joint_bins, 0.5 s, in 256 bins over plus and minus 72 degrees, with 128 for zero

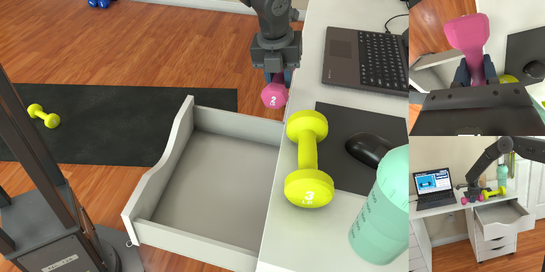R joints 6 73 62 -3 31 132, 599 -118 186, 24 -5 -97, 68 -71 21, 28. Camera 192 -554 596, 31 63 -72, 89 -46 -2

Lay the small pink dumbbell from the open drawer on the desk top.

132 154 85 119 136 128 1
